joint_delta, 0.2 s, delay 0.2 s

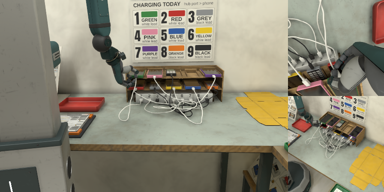R joints 51 42 134 -34 -153, 338 -386 944, 36 -88 -31, 15 39 -91, 0, tips 18 35 107, 19 55 108, 7 44 74. Torso joints 759. Base. Camera -713 -262 1178, 95 -14 -29, -15 -99 -3

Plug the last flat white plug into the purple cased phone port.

R495497502501500501t501511494i503488493m500500498 B500500500
